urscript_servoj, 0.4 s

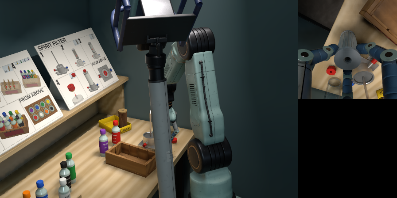R joints 10 2 127 3 42 -45, 327 -59 99, -1 0 -100, 83 55 0, 36, tips 0 -26 146, 23 13 146, -21 13 146. Torso joints 230. Base. Camera -851 728 871, 79 -47 -38, -52 -86 -1
servoj([0.1761, 0.0302, 2.2164, 0.0478, 0.7364, -0.7931])
rq_move(191)
set_thumb([0.000, -0.026, 0.146])
set_index([0.023, 0.013, 0.146])
set_middle([-0.021, 0.013, 0.146])
set_torso([0.230])
set_base([0.000, 0.000, 0.0000])

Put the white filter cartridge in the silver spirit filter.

servoj([0.1781, 0.0092, 2.2019, 0.0464, 0.7714, -0.7929])
rq_move(218)
set_thumb([0.000, -0.015, 0.142])
set_index([0.010, 0.005, 0.140])
set_middle([-0.007, 0.004, 0.139])
set_base([0.000, 0.000, -0.0003])
